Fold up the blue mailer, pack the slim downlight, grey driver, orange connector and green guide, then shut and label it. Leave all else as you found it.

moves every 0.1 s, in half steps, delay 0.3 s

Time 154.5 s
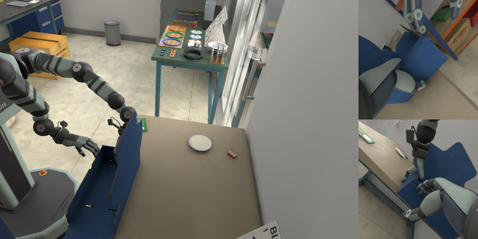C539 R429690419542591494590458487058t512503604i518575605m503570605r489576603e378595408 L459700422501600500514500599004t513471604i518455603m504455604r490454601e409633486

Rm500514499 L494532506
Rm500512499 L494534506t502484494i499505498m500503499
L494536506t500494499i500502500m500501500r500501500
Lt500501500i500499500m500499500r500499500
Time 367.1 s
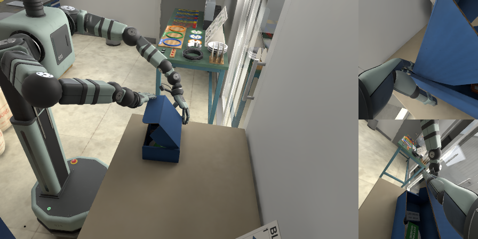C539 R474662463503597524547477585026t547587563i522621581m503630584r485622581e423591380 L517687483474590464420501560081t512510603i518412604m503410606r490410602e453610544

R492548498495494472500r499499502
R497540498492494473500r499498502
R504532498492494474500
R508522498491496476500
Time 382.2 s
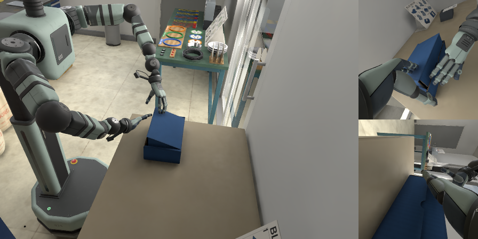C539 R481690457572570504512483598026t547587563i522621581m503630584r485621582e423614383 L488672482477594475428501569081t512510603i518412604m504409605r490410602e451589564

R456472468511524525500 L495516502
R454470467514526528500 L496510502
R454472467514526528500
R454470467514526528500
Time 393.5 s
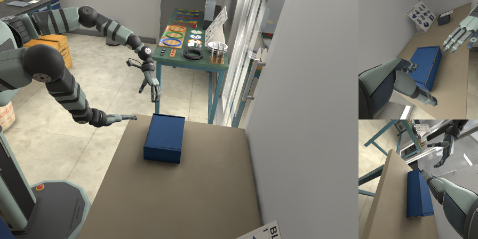C539 R456676440532595500561479577026t547587563i522621581m503630584r485621582e426573385 L480660488477594475428500569081t512510603i518412604m503410605r489410602e408587528

hold
hold
Rt502499500i500499501m500499501
Rt514487508i499493508m500497504r501499501
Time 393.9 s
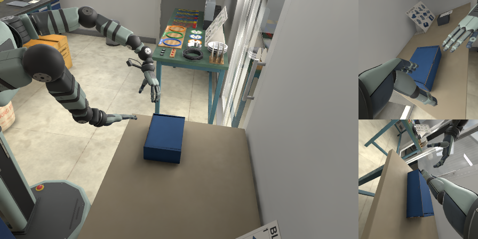C539 R456676440532595500561479577026t547587563i522621581m503630584r485621582e426573385 L479660488477594475428500569081t512510603i518412604m503410605r489410602e408587527

Rt518463523i497486513m500485513r502492508
Rt503439536i496474519m500473517r503486512
Rt468425535i497480514m500470515r504474517
Rt452436520m500475508
Rt460460505i499491504r501486507
Rt480481498r500493503
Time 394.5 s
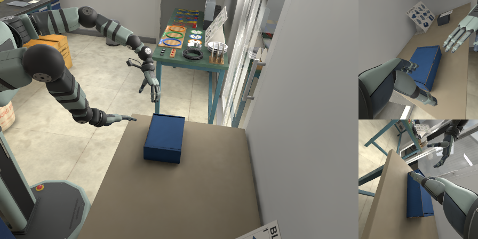C539 R456676440532595500561479577043t564555584i520606595m503615598r487614589e426573385 L479660488477594475428500569081t512510603i518412604m503410605r489410602e408587527

Rt491492498m500498500r500496501
R501494489504506498500t495503500i500497501m500496500r500494500
R507486472510518490500t497509501i500495501m500493500r500492500
R513478457516526484500t499512501i500492501m500490500r500491500
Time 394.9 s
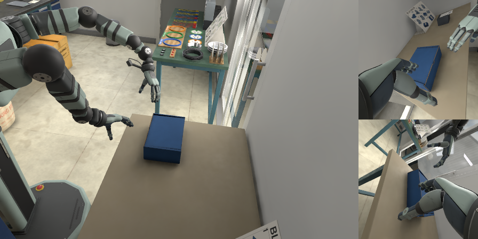C539 R456676440532595500561479577081t517493604i518589604m503591606r489592602e426573385 L479660488477594475428500569081t512510603i518412604m503410605r489410602e408587527

R515478449518530480500i500491500m500489500r500490500
R514478446518530480500m500489500r500490500
R513480445518530480500t500503499m500489500r500489500
R513482445518530480500t500503498i500497499m500489500r500489500
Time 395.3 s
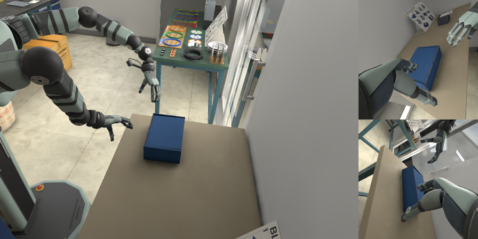C539 R458673434540592503568469566068t513500605i517579607m503582605r489582602e426574379 L479660488477594475428500569081t512510603i518412604m503410605r489410602e408587527

R511486444518530480500t500506499i500493499m500495500r500493500
R509486440518530480500t500509500i500490500m500495500r500495500
R507486439518530480500t500501500i500501500m500498500r500497500
R507486439518530480500t500510499i500497500m500494499r500497500
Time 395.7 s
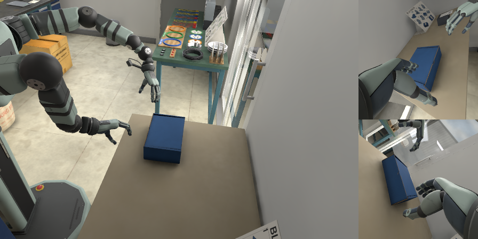C539 R462669423553585504575451545053t513506605i517573606m504568606r489568602e427576385 L479660488477594475428500569081t512510603i518412604m503410605r489410602e408587527

R505488434520530481500t500501500i500497500m500498500
R507490423520530481500t500504500
R507490407518530480500t500502500m500499500e506536501
R506492396513526485500t501513498i500494499m500496499
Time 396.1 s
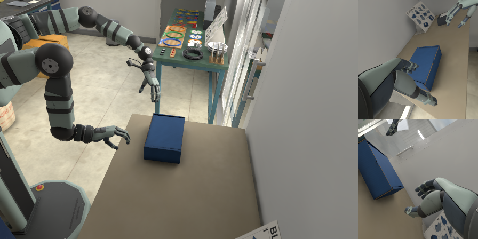C539 R464666411565576502574437521040t513514604i517568606m504563605r489564602e426579400 L479660488477594475428500569081t512510603i518412604m503410605r489410602e408587527

R507494391509516489500t500501500i500498500m500499500
R505494386506510494500m500501500
R501498388
R500502387
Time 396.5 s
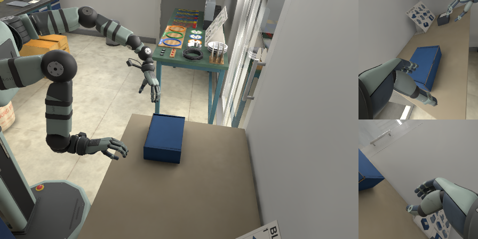C539 R466664391573568497568427499029t513520604i517562605m504561605r489564602e427585401 L479660488477594475428500569081t512510603i518412604m503410605r489410602e408587527

R499506384m500501500
R497508383t500499500
R494512386e506566457
R491514387e504566445
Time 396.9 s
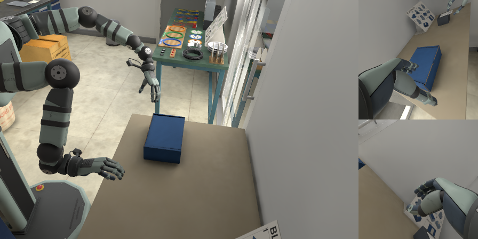C539 R467663371574567497567426497034t513516604i517563606m504563605r489564602e427592402 L479660488477594475428500569081t512510603i518412604m503410605r489410602e408587527

R488518387e500560431
R486520386e498554418
R484522390e493546411
R483526392e488542404
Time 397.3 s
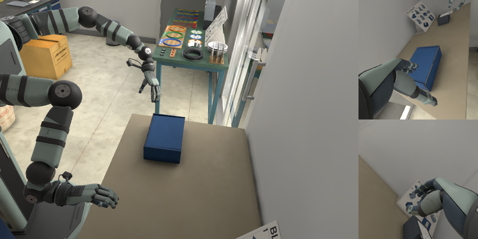C539 R467666347574567497567426497035t513516604i517563606m504563605r489564602e428606395 L479660488477594475428500569081t512510603i518412604m503410605r489410602e408587527

R482530391
R478534393
R476538397
R479532419
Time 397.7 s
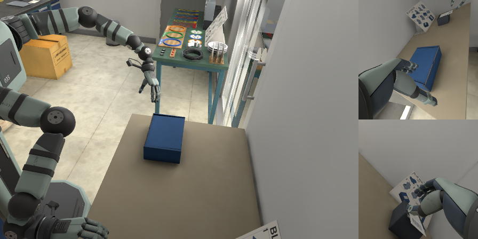C539 R464671324574567497567426497035t513516604i517563606m504563605r489564602e426617377 L479660488477594475428500569081t512510603i518412604m503410605r489410602e408587527

R489514459
R496502491
hold
hold
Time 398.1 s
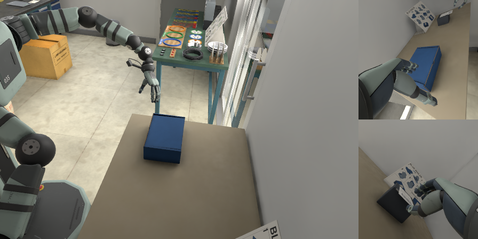C539 R460679303574567497567426497035t513516604i517563606m504563605r489564602e419623357 L479660488477594475428500569081t512510603i518412604m503410605r489410602e408587527

hold
R510508499
R523518499
R531518499
